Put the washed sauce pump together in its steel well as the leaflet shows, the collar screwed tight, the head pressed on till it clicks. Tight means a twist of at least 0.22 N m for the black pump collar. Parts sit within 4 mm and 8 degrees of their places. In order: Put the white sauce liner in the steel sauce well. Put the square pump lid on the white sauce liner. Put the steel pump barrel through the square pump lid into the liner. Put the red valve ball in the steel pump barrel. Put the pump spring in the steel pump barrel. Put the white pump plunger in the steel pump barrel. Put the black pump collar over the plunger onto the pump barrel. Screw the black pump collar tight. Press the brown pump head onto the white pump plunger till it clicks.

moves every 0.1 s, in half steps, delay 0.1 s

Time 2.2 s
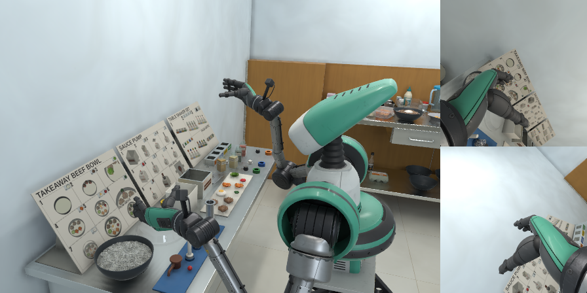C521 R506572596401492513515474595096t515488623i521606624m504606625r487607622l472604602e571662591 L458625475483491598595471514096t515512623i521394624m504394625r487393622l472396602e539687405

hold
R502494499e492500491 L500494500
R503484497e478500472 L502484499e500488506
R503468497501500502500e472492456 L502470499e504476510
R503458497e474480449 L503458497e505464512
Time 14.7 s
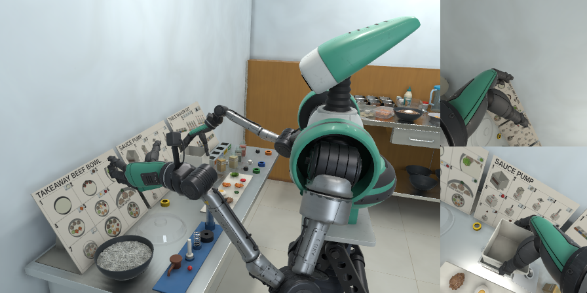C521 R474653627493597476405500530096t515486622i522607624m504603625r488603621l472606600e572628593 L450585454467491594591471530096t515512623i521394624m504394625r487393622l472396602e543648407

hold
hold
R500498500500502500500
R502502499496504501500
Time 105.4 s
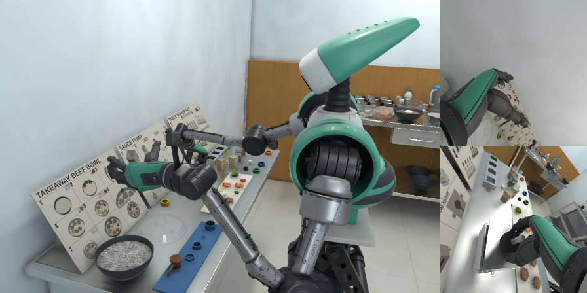C521 R475670626498600501571501571046t515516624i524578625m506577625r490542556l478542551e536617573 L450585454467491594591471530096t515512623i521394624m504394625r487393622l472396602e543648406

R501498502500496500500t502515498i499492499m500494498r500501500
R501498502500490500500t501506500i500497500m500497500
R501498502500478500500t500499500i500501500m500501500r500499500
R500500500500464500500r500499500
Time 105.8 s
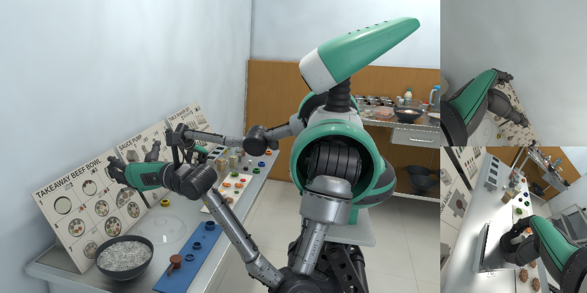C521 R475669626498600501565501576048t515515624i524579626m506577625r490543556l478542551e539620574 L450585454467490594591471529096t515512623i521394624m504394625r487393622l472396602e543648406

R498500501500436500500t499499500i500502500m500502500
R500500503500410500500t499498500i500502500m500503500
R498500501500394500500t500496500i500504500m500505500l500500501e606550545
R500500500500392500500t500494500i500505500m500506500r500498503l500499501
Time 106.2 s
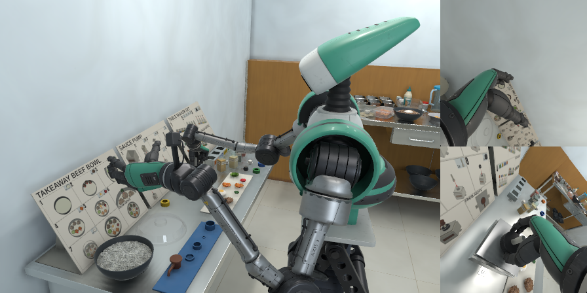C521 R475669627498600500522500597053t515513624i524581626m506580625r490542556l478542551e550629578 L450585454467490594591471529096t515512623i521394624m504394625r487393622l472396602e543648406

R500500500500392500500t500496500i500503500m500504500r500499506l501498505
R498500501498392501500t500498500r500499505l501498506
R497500500498392501500l500499504
R497498500498394501500r500500502l500500503
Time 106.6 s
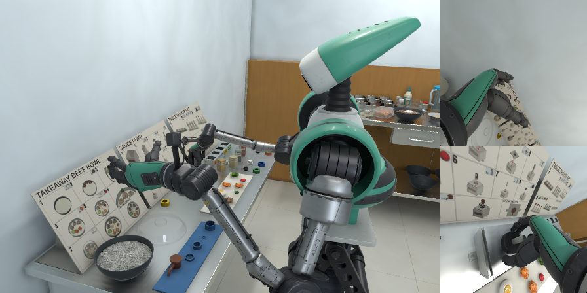C521 R475669627499600500447500585062t515508624i524585626m506585625r490540562l479540556e569633587 L450585454467490594591471529096t515512623i521394624m504394625r487393622l472396602e543648407

R497498500498394501500r500500502
R497498503497394503500r500500502
R497498503497396503500r500500502l500500501
R498498501497398503500r500500502
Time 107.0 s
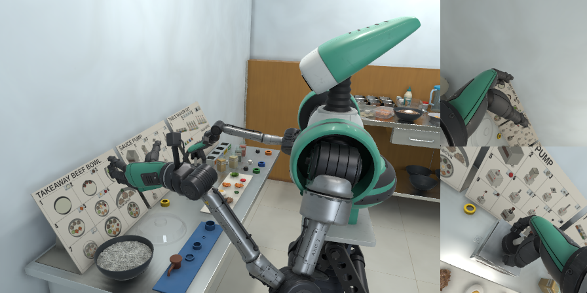C521 R474669626501600499403501524062t515508624i524585626m506585625r490540564l478540558e577627595 L450585454467490594591471530096t515512623i521394624m504394625r487393622l472396602e543648406

R498498501497396500500r500500502
R497498500497396500500l501499501
R497496500498412501500
R499498496498434501500
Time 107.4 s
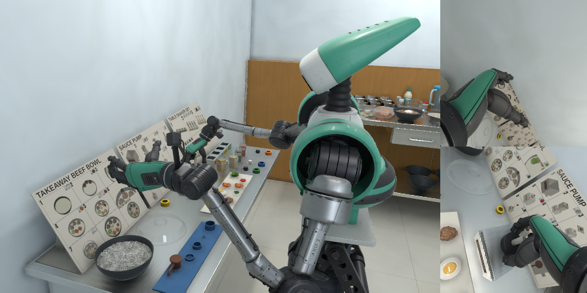C521 R474669626501600499415500447062t515508624i524585626m506585625r490540566l479539559e560617596 L450585454466491594591471530096t515512623i521394624m504394625r487393622l472396602e543648407

R500498497500464500500
R502496499500486500500
Rt500501500
hold
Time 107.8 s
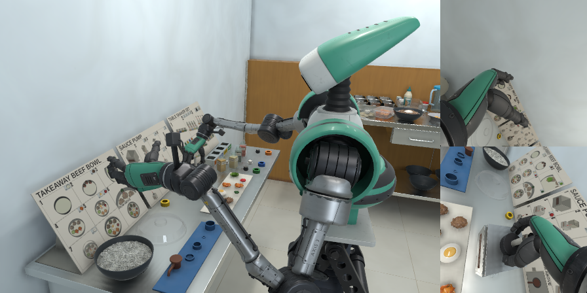C521 R474669626501600499425500433062t515508624i524585626m506585625r490540566l479539560e554613594 L450585454467490594591471530096t515512623i521394624m504394625r487393622l472396602e543648407

Rt500502500i500498500m500498500
R499500498500504500500t500508500i500493500m500492500
R499500498500508500500t500501500i499500500m500499500
R500500500500520500500t500506500i499499500m500499500r500500499l500500499
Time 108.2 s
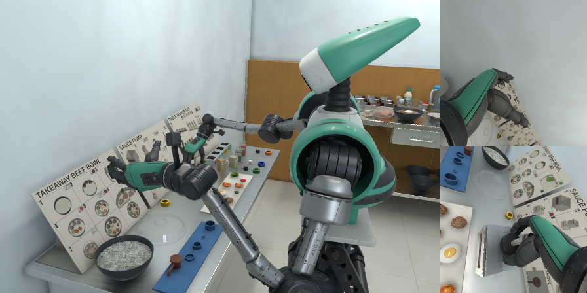C521 R474669626501600499424500435055t515510624i524580626m506580625r490540566l479539560e555614595 L450585454467490594591471530096t515512623i521394624m504394625r487393622l472396602e543648407

R501502502500534500500t501512499i499497499m500498499r500500497l500500497
R500502503500562500500t502518498i500493499m500493498
R500500500500590500500t502515498r500500497l501500497
R502498499498602501500t502517497i500491499m500492499r500500497
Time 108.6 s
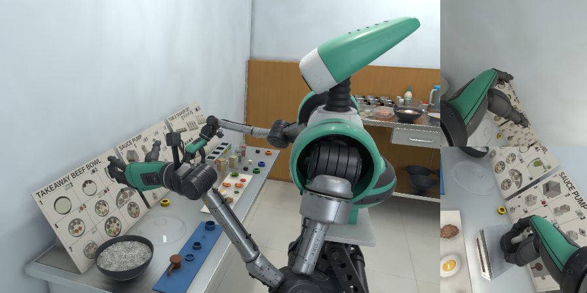C521 R474669626502600499404501472048t514516624i524579625m506578624r490540563l479539556e569621597 L450585454467490594591471529096t515512623i521394624m504394625r487393622l472396602e543648407

R500498500500604503500i499490499r500500497l501501498
R499500498501602502500m500491499r500500497l500500498
R500500500501602502500t503517498m500492499r500500497l500500498
R500500500501604502500l500500498
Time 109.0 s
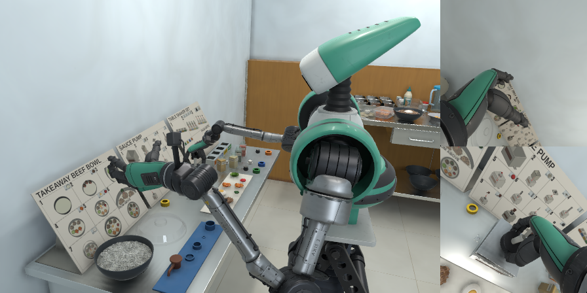C521 R474669626499600498410500544047t513516624i524578625m506578625r490540559l479539554e578626596 L450585454467490594591471530096t515512623i521394624m504394625r487393622l472396602e543648406

R501500502500608500500
R501500502502610499500t503517497r500501498l500501498
R501500502502608499500
R501500502502608499500
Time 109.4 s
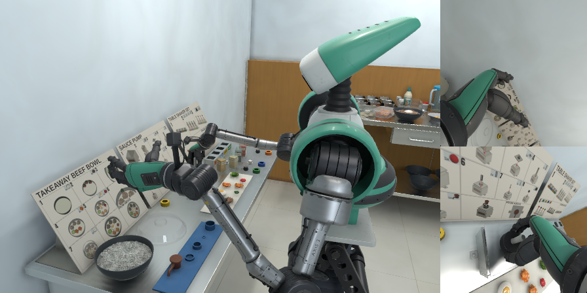C521 R475669626497600499458500591046t514516624i524578625m506577625r490540557l479540552e572631590 L450585454466490594591471530096t515512623i521394624m504394625r487393622l472396602e543648406

R501500502502608499500r499501499l500501499
R502500499502588496500
R502498499502560496500
R502498499500542497500r500502500
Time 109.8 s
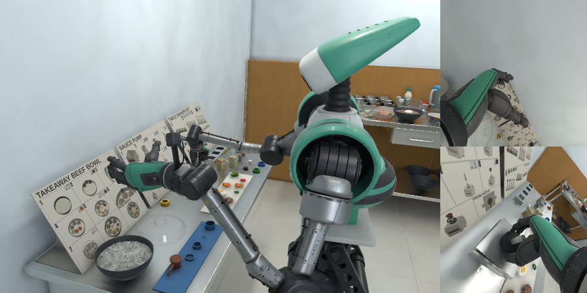C521 R475670627497600500527500596046t514516624i524578625m506577625r490541556l478541551e552629579 L450585454466490594591471530096t515512623i521394624m504394625r487393622l472396602e543648407

R503498500502538499500
R503498500502536499500
R502498499500536500500
R503498500500530500500
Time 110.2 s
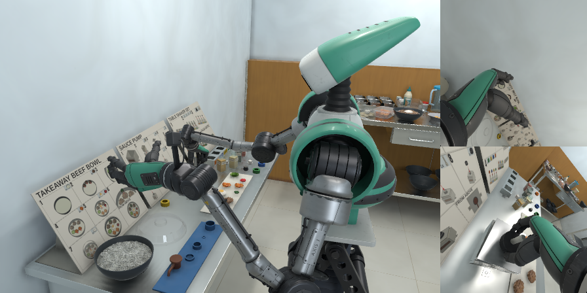C521 R475670626498600501549500587046t515516624i524578625m506577625r490543556l478541551e546626577 L450585454466490594591471530096t515512623i521394624m504394625r487393622l472396602e543648407

R503498500500524500500
R503498500500520500500
R503498500500518500500
R501498502500516500500
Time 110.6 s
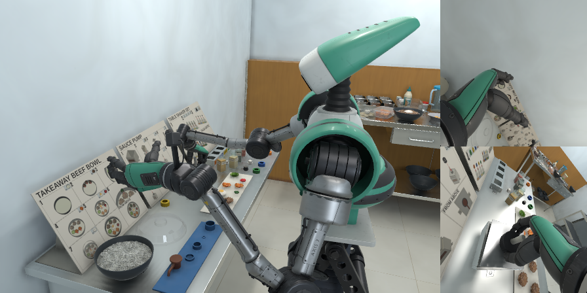C521 R475670626498600501563501578046t515516624i524578625m506577625r490543556l478541551e540621575 L450585454467490594591471530096t515512623i521394624m504394625r487393622l472396602e543648407

R500498500500516500500
R500498500500512500500
hold
R503498500500502500500
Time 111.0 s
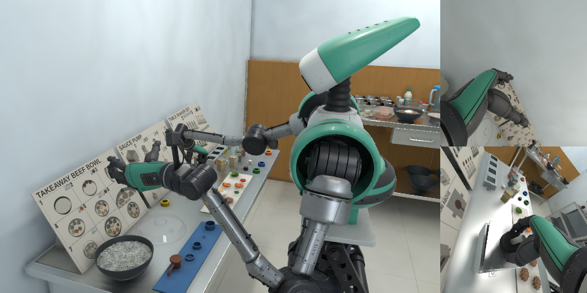C521 R475670626498600501570501571046t515516624i524578625m506577625r490543556l478541551e536617574 L450585454467490594591471530096t515512623i521394624m504394625r487393622l472396602e543648407

hold
Rt502516497i499492499m500494498r500500499
R500498500500498500500t501507499i499497499m500497499
R500498500500494500500t499500500i500501500m500501500r500500501
R500498500500482500500t500499500i500501500m500501500r500500501
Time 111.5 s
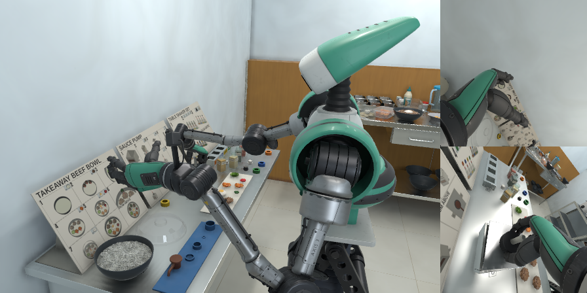C521 R475670626498600501570501572047t515515624i524578625m506577625r490543556l478541550e537618574 L450585454467490594591471530096t515512623i521394624m504394625r487393622l472396602e543648407

R501500502500470500500t500499500i500501500m500502500
R500500503500444500500t500498500i500502500m500502500
R500500503500416500500t500497500i500504500m500504500e588560537
R500500500500398500500t500494500i500505500m500506500r500498503l501498502
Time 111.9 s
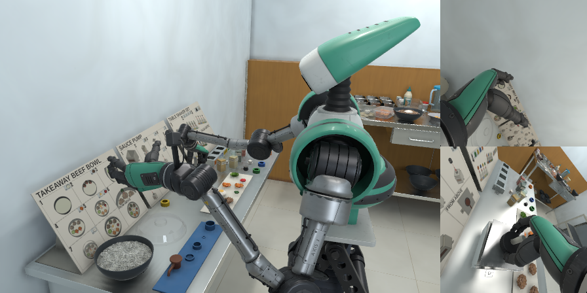C521 R475670627498600501545500589053t515513624i524581625m506580625r490543557l478541550e548627578 L450585454467490594591471529096t515512623i521394624m504394625r487393622l472396602e543648407

R500500500500392500500t500496500r500497504l500498505
R500500500500390500500t500498500r500497504l500499504
R497500500500392500500r500500505l500500506
R497500500498392501500e580484552
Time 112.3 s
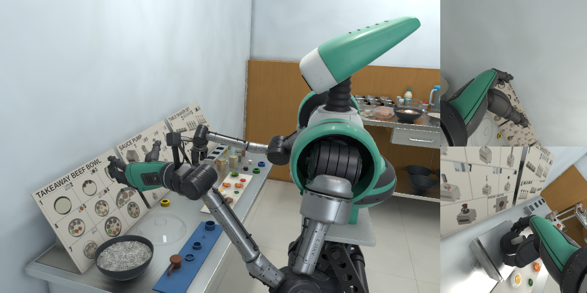C521 R475670627499600500470500595062t515508624i524585625m506585625r490539561l478540555e568632587 L450585454467490594591471529096t515512623i521394624m504394625r487393622l472396602e543648407

R497498500498392501500r500501503
R498498501498392501500r500500502
R498498501497392503500l501500501
R498498501497394503500
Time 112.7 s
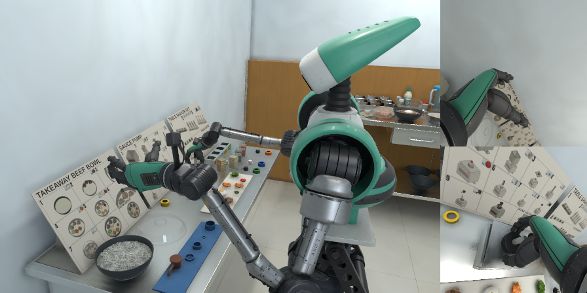C521 R474670626500600499412501547062t515508624i524585625m506585625r490540565l478540559e578626596 L450585454467490594591471529096t515512623i521394624m504394625r487393622l472396602e543648407

R497496500497398503500
R497498500498398501500
R497498500497394500500
R497498500497406500500
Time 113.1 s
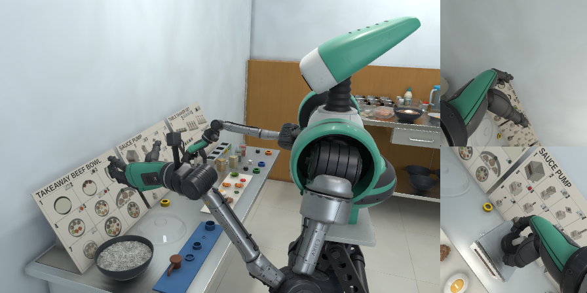C521 R474670626501600499401501483062t515508624i524585625m506585625r490540566l479540559e572622598 L450585454467490594591471530096t515512623i521394624m504394625r487393622l472396602e543648407

R497496497498426501500
R500498497498454501500
hold
hold
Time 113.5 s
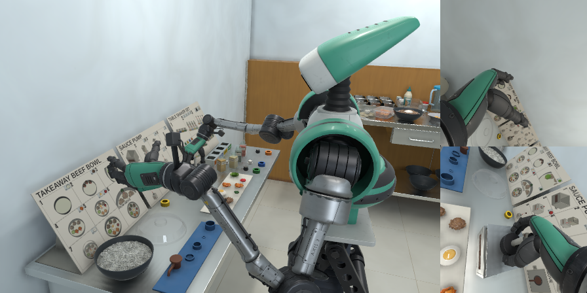C521 R473670625501600498424500435062t515508624i524585625m506585625r490540566l479540559e554612595 L449585454466491594591471530096t515512623i521394624m504394625r487393622l472396602e543648407

hold
Rt500501500i500499500
R500498500503504500500t500506500i500494500m500494500
R500498500501510502500t500511500m500489500
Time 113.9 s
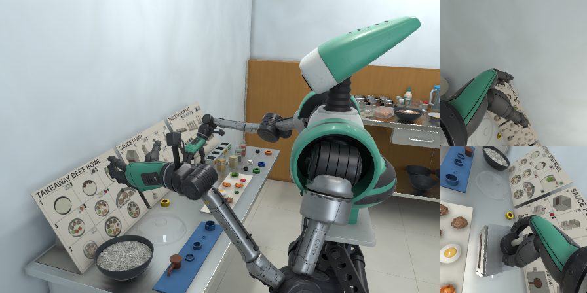C521 R474670625501600498425500434061t515509624i524584625m506585625r490540566l479540559e554612595 L450585454467490594591471530096t515512623i521394624m504394625r487393622l472396602e543648407

R500500500500520500500t500499500i500495500m500495500
R500500500500536500500t500498500i500495500m500495500
R501500502500564500500i500495500m500501500
R503500503500590500500t501507500i500499500m500498500
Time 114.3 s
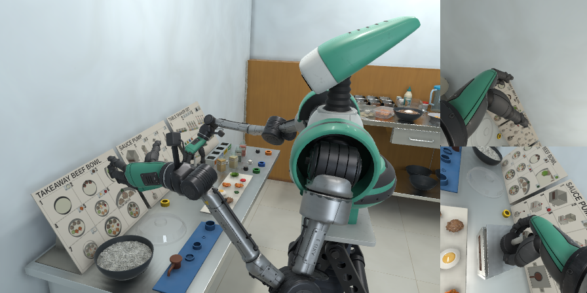C521 R473670626501600499416500445052t515510624i524578625m506577625r490540566l479540559e560616596 L450585454467490594591471530096t515512623i521394624m504394625r487393622l472396602e543648407

R503500503500600500500t501514499i499497500m500495499r500500497l500500497
R501500502500602503500t501519498i499494499m500491498
R501500502500600503500t501515498i499493499r500500497
R501500502498598501500t500517497i499490498m500487497r500500497l500500498
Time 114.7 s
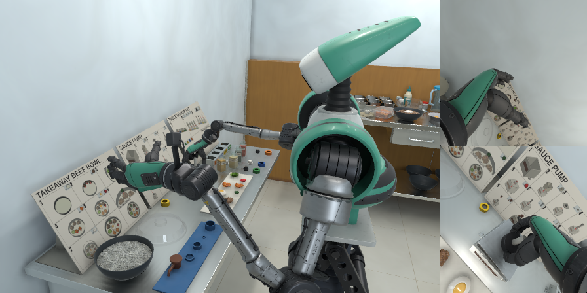C521 R474670626500600499402500519047t515515624i524577625m506578625r490540563l479540557e578624598 L450585454467490594591471529096t515512623i521394624m504394625r487393622l472396602e543648406

R501500502500586500500l501500498
R501500502500568500500r500500497l501501498
R501498502500540500500i499491499m499488497r500500497l500501498
R502498499500516500500
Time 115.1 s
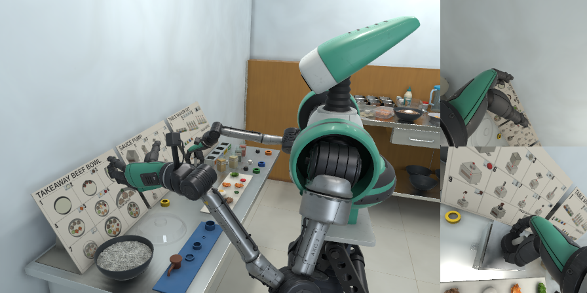C521 R474670626498600498426500568047t515515624i524575625m507577625r490540560l479540554e576627595 L450585454467490594591471530096t515512623i521394624m504394625r487393622l472396602e543648407

Rr500501498l500500498
hold
R503498500502502499500t501518497r499501498l500501498
R503498500502516499500
